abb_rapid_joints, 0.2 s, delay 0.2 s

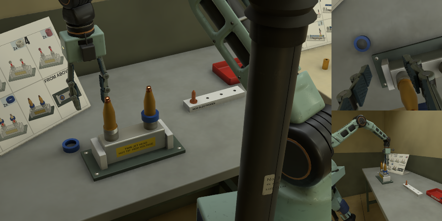R joints -30 43 6 73 -4 65 23, 528 328 164, -2 -1 -100, 22 -98 0, 60. Torso joints 405. Base. Camera -476 335 775, 82 -17 -55, -21 -98 -2
MoveAbsJ [-29.8,43.5,5.8,72.8,-4.1,64.9,23.2], vmax, fine, tool0;
g_MoveTo 59.8;
Set_torso [404.6];
Set_base [0.0,0.0,0.0];

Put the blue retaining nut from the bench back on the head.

MoveAbsJ [-33.8,56.0,5.3,62.5,-4.8,62.0,26.4], vmax, fine, tool0;
